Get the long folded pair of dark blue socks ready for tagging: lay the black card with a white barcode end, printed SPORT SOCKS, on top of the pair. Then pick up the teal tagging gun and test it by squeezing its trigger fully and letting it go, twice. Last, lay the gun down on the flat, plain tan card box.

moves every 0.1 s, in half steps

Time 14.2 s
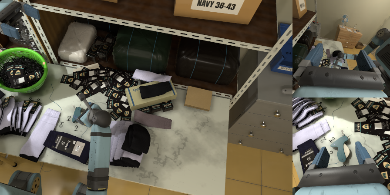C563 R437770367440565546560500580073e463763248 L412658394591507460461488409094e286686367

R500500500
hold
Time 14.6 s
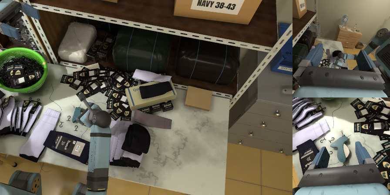C563 R437771367440565547561499579073e462763248 L412658394591507460461488409094e286686367

R494558502500496500500
R494560502500496500500e497500497
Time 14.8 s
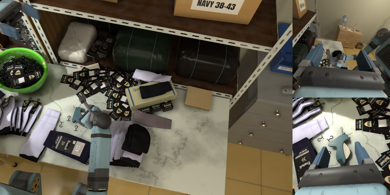C563 R437778367439565545559500580070e463763247 L412658394591507460461488409094e286686367

R497550503e493500499
R497542503e494500501
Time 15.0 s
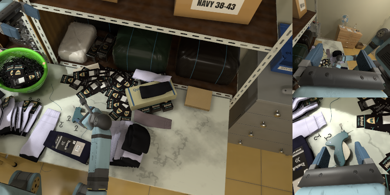C563 R436784368439565545559500581070e462763247 L412658394591507460461488409094e286686367

R494536502
R496522502498500501503
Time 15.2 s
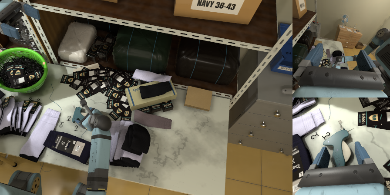C563 R436787368439565545559500581070e462763247 L412658394591507460461488409094e286686367

hold
hold
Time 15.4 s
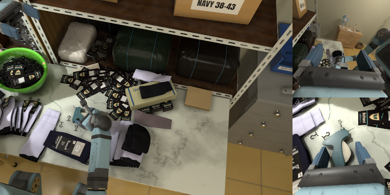C563 R436787368439565544559500581073e462763247 L412658394591507460461488409094e286686367

R502500499502500499497
hold
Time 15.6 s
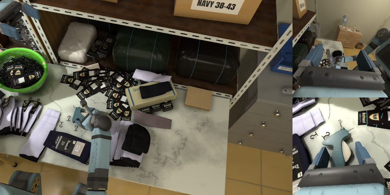C563 R436787368439565545559500581073e462763247 L412658394591507460461488409094e286686367

R500500500500500500500
hold
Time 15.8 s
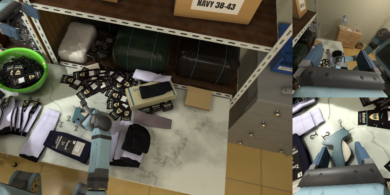C563 R436787368439565545559500581071e462763247 L412658394591507460461488409094e286686367

R500500500500500500497
hold
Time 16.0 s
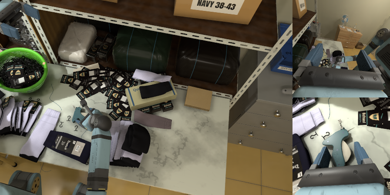C563 R436787368439565545559500581067e462763247 L412658394591507460461488409094e286686367

R500500500500500500497
hold
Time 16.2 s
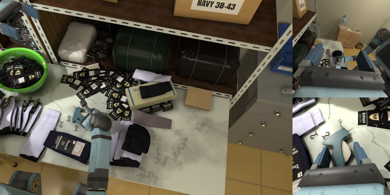C563 R436787368439565545559500581064e462763247 L412658394591507460461488409094e286686367

R500500500500500500497
hold
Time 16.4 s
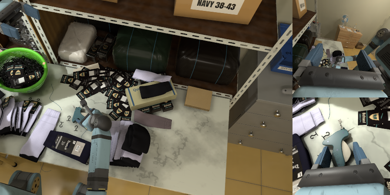C563 R436787368439565545559500581061e462763247 L412658394591507460461488409094e286686367

R500500500500500500497
hold
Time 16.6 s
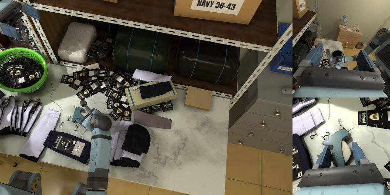C563 R436787368439565545559500581058e462763247 L412658394591507460461488409094e286686367

R500500500500500500497
hold
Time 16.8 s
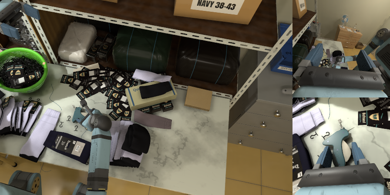C563 R436787368439565545559500581055e462763247 L412658394591507460461488409094e286686367

R500500500500500500497
hold
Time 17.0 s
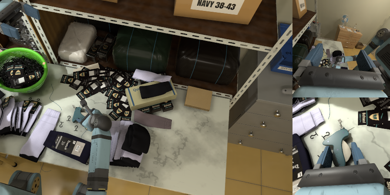C563 R436787368439565545559500581054e462763247 L412658394591507460461488409094e286686367

R500500500500500500497
hold
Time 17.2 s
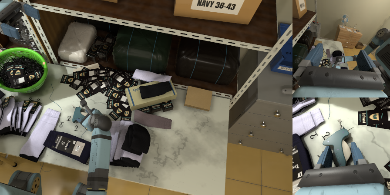C563 R436787368439565545559500581052e462763247 L412658394591507460461488409094e286686367

R500500500500500500497
hold
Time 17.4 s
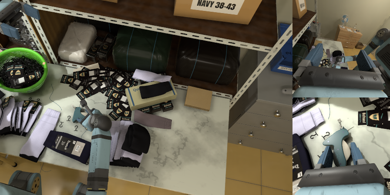C563 R436787368439565545559500581051e462763247 L412658394591507460461488409094e286686367

hold
R500468500
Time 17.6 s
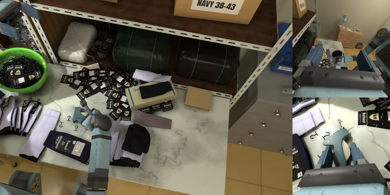C563 R436787368439565545559500581051e462763247 L412658394591507460461488409094e286686367

R500436500e501500506
R500428500e498500510
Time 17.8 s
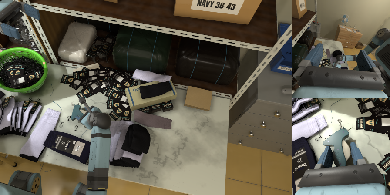C563 R436780368439565545559500581051e462763248 L412658394591507460461488409094e286686367

R500440500
R500466500
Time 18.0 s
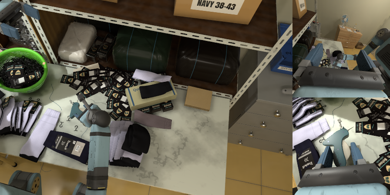C563 R436773368439565545559499581051e462763249 L412658394591507460461488409094e286686367

hold
hold
R500500500500500500493
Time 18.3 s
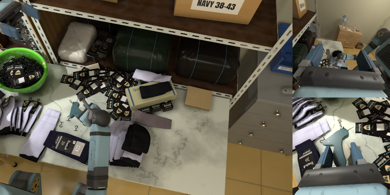C563 R436772368439565545559500581051e462763249 L412658394591507460461488409094e286686367

hold
hold
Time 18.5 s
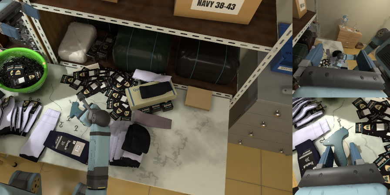C563 R436772368439565545559500581046e462763249 L412658394591507460461488409094e286686367

R500498500500500500493
hold
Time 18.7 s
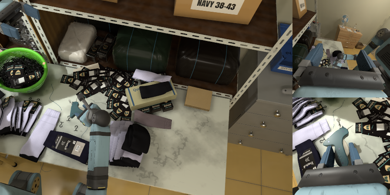C563 R436772368439565545559500581042e462763249 L412658394591507460461488409094e286686367

R500500500501500502493
hold
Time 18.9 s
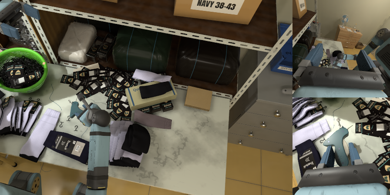C563 R436772368439565545559500581041e462763249 L412658394591507460461488409094e286686367

R500500500500500500493
R500500500500500500509
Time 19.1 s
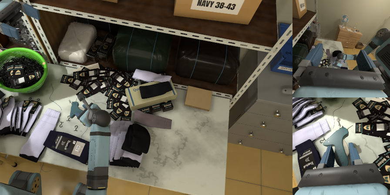C563 R436772368439565545559500581041e462763249 L412658394591507460461488409094e286686367

hold
R500500500
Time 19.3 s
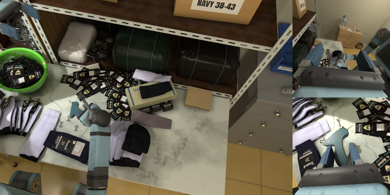C563 R436772368439565545559500581043e462763249 L412658394591507460461488409094e286686367

R500500500500500500509
hold
